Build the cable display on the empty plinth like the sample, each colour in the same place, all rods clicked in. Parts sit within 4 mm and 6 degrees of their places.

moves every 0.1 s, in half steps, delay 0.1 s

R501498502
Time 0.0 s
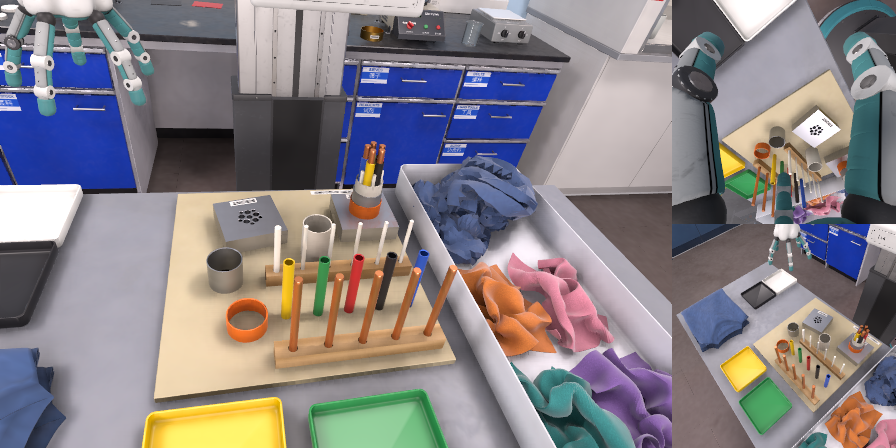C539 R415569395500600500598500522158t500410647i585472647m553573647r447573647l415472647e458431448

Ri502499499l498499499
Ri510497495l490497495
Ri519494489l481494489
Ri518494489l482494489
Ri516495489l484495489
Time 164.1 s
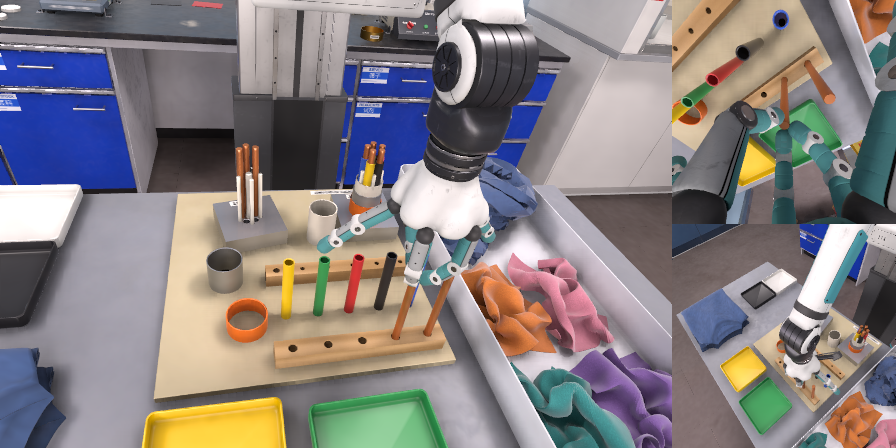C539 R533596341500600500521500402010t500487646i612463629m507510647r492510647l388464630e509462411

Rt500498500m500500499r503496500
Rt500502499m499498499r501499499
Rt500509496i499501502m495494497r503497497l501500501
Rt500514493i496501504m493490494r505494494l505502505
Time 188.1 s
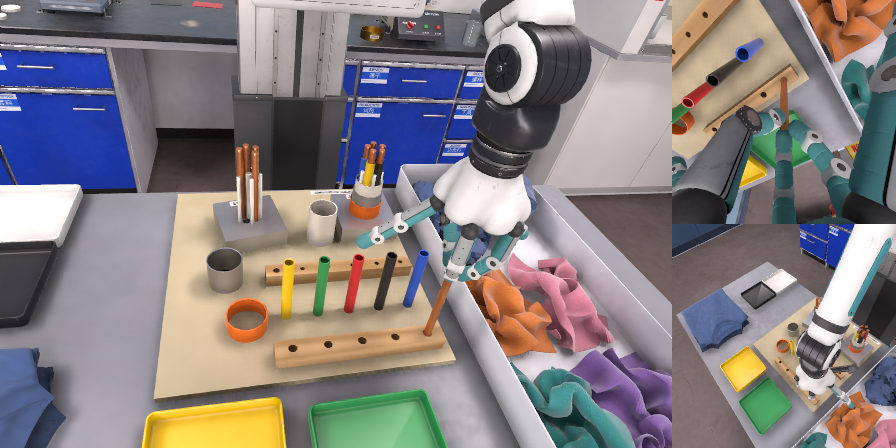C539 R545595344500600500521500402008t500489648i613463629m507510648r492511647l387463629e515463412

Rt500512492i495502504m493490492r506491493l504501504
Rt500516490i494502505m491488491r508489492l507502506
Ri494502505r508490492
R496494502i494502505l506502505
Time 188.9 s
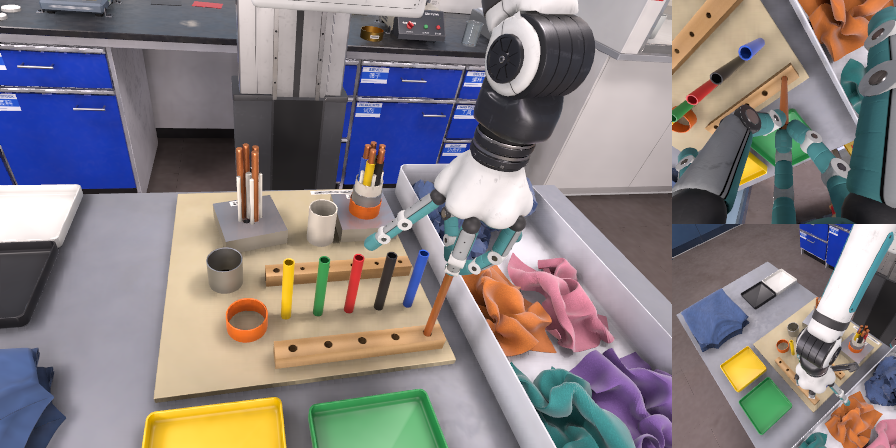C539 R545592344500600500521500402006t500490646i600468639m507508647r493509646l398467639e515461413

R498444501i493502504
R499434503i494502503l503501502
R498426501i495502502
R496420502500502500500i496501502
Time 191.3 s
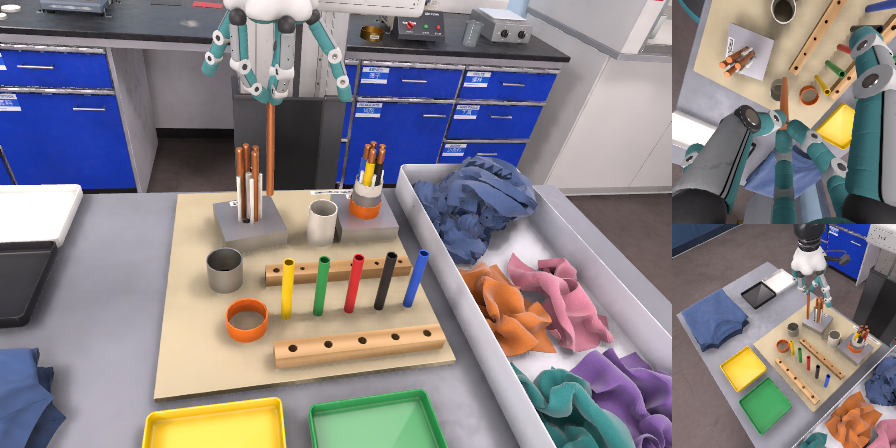C539 R481559379501600499482500402006t500490646i590471645m507508647r493509646l404469642e484425451

R459496540500504500500
R466498539
R472500538
R480502537
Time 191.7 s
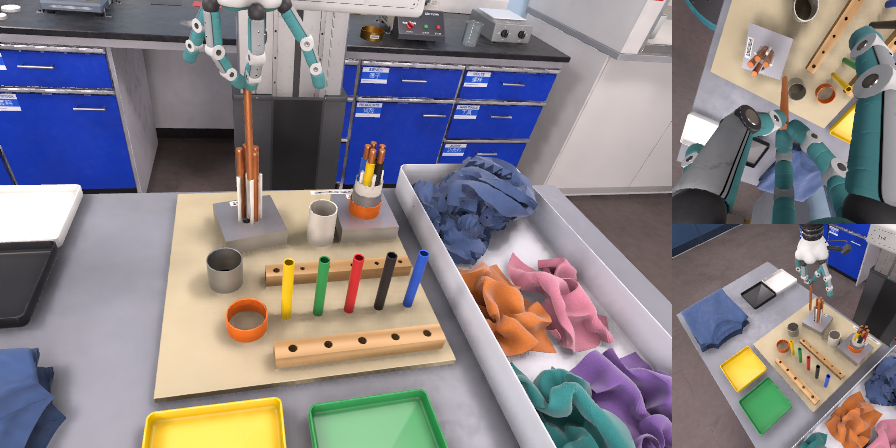C539 R472559388501600499480500402006t500490646i590471645m507508647r493509646l404469642e482423457

R485510534
R488514526
R492514515
R496512511
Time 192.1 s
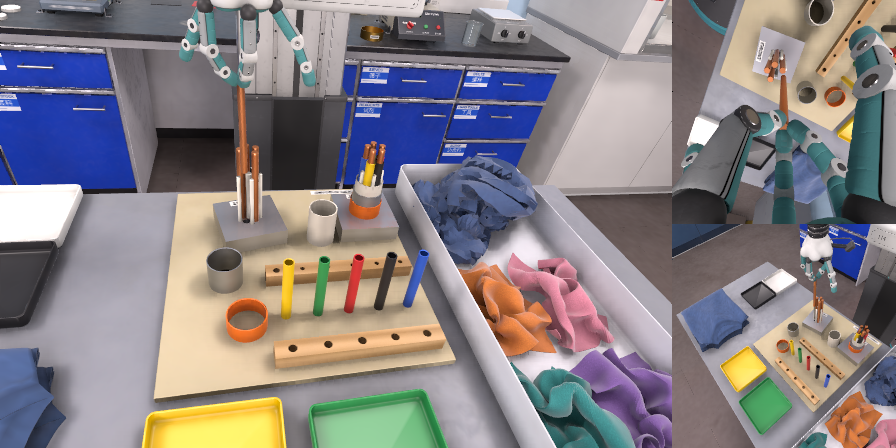C539 R470561394501600499480500402006t500490646i590471645m507508647r493510646l404469642e481422460

R499508507m490490492
R498504505
hold
hold
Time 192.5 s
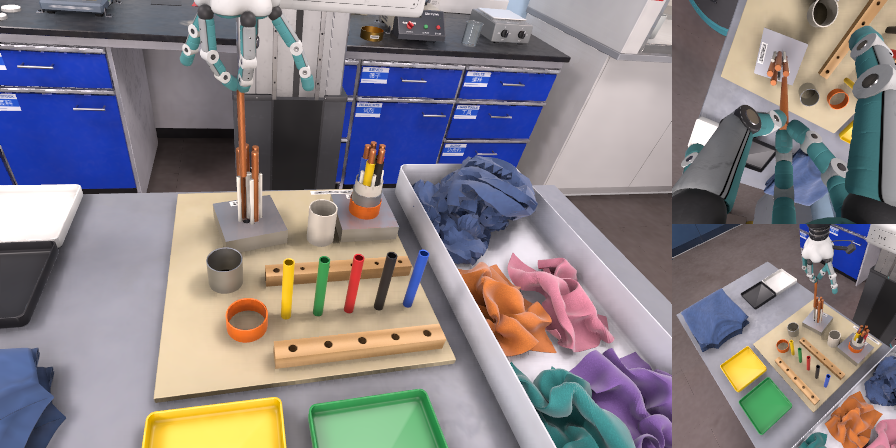C539 R469563395501600500480500402006t500490646i590471645m507508647r493510646l404469642e481422459

hold
R502500504
R503502505502500499500
R501506506
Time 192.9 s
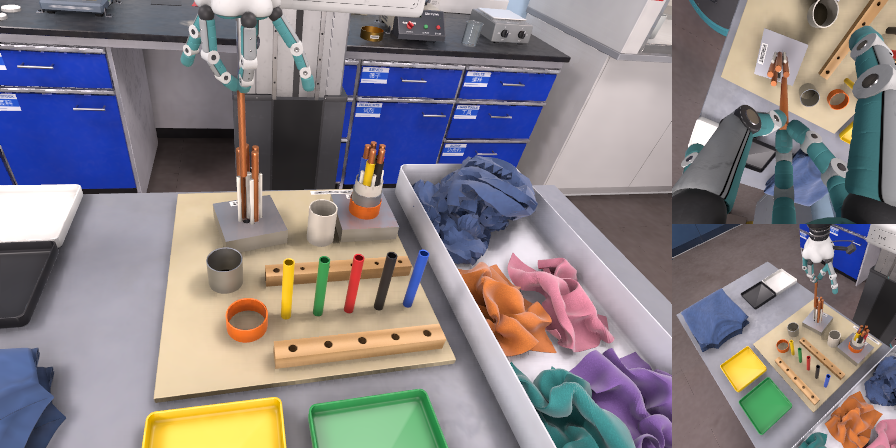C539 R470564395501600500480500402006t500490646i590471645m506508647r493510646l404469642e481422459

R500510504502500499500
R499518503
R500528500502500499500
R500536500
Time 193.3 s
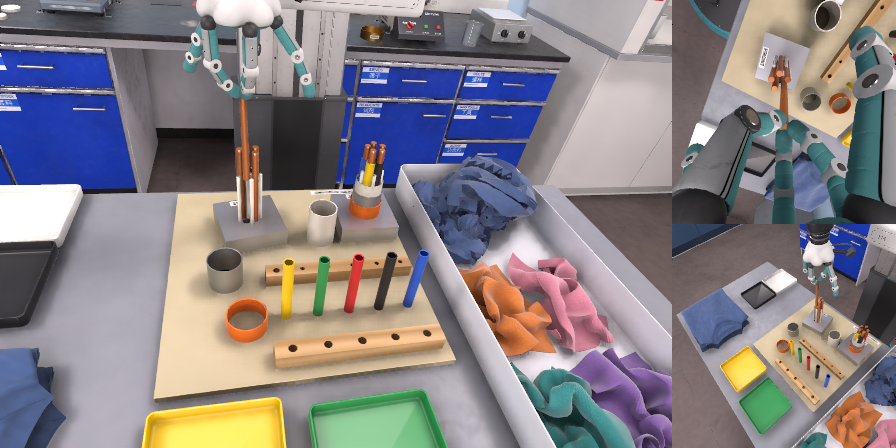C539 R470567396501600501480501402006t500490646i590471645m506508647r493510646l404469642e480423456

R498542501
R498550501
R499552503
R499546503
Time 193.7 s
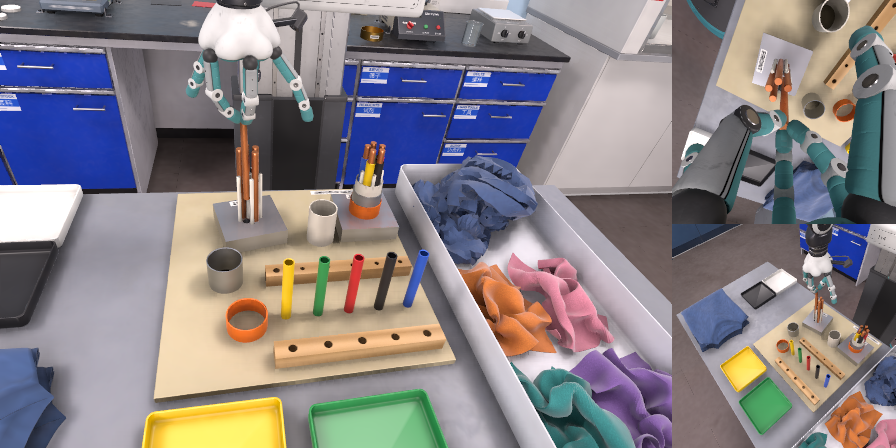C539 R470578396501600502480502402006t500490646i590471645m506508647r493510646l404469642e479427447

R499538503500500500500t500513492m490490491r509490492
R499526503
R499516503
R499510503
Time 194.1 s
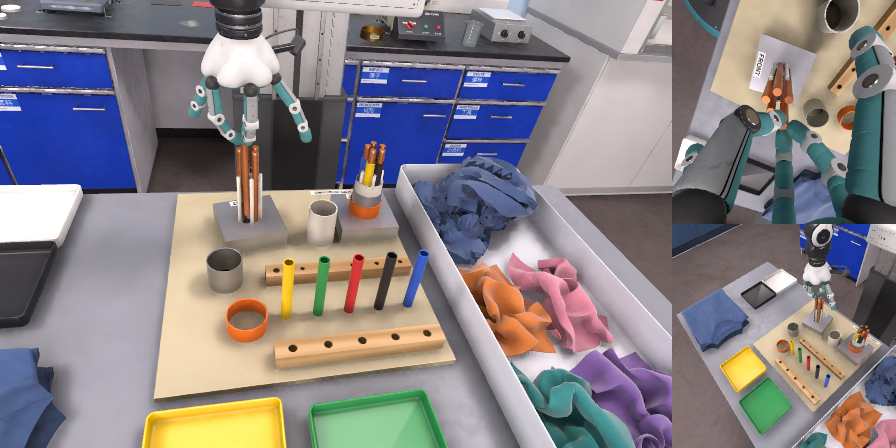C539 R470585396501600502480503402005t500490646i590471645m506508646r493510646l404469642e477431439

R499508503
R499506503
R498502501
R498500501
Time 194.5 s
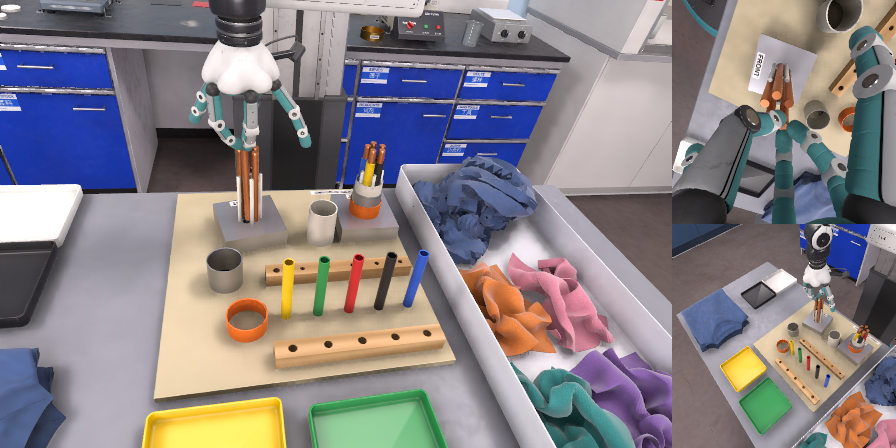C539 R470587396501600502480502402005t500490646i590471645m506508646r493510646l404469642e477432437

hold
hold
hold
hold
R499500503
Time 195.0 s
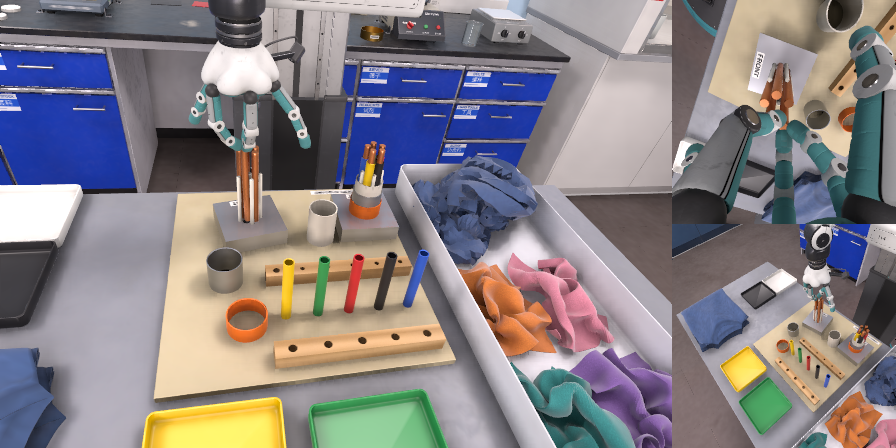C539 R470588396501600502480502402005t500490646i590471645m506508646r493510646l404469642e477433436

R501504502
R501504502
R499504503
R499502503
